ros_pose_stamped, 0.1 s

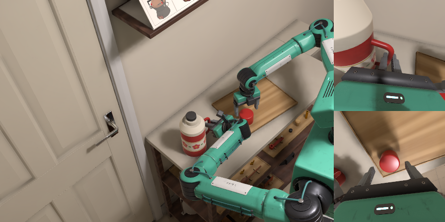R 505 -297 85, 0 1 -100, -63 -78 0, 90. L 623 -144 90, 86 -19 -47, -21 -98 0, 12. Base. Camera -11 914 1619, 42 -51 -75, -85 -52 -12
right_pose: {position: {x: 0.5052, y: -0.2968, z: 0.0847}, orientation: {x: -0.942, y: 0.334, z: 0.001, w: 0.003}}
right_gripper: {position: 0.0897}
left_pose: {position: {x: 0.6229, y: -0.1443, z: 0.0905}, orientation: {x: 0.853, y: -0.093, z: 0.510, w: 0.055}}
left_gripper: {position: 0.0124}
base: {forward: 0.0000, left: 0.0000, turn_left: 0.000}

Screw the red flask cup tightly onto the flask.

right_pose: {position: {x: 0.5043, y: -0.2968, z: 0.0786}, orientation: {x: -0.942, y: 0.334, z: 0.001, w: 0.003}}
left_pose: {position: {x: 0.6225, y: -0.1444, z: 0.0913}, orientation: {x: 0.851, y: -0.094, z: 0.514, w: 0.051}}
left_gripper: {position: 0.0075}
base: {forward: 0.0000, left: 0.0001, turn_left: 0.000}
